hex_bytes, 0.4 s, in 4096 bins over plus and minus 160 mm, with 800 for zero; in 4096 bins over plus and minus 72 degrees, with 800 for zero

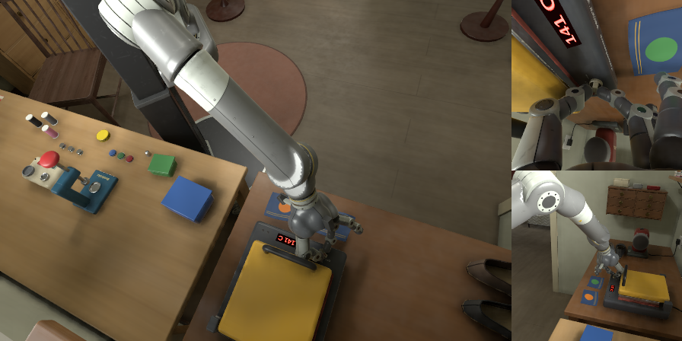R 60 754 150, 23 87 -43, 73 13 67, 5, tips 0 -19 175, 30 98 175, 0 10 175, -30 99 175. Camera 834, -13 88 45, 99 15 0

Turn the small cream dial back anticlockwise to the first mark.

8078097F5800800800E848007F37FF80080080080081680F800800800
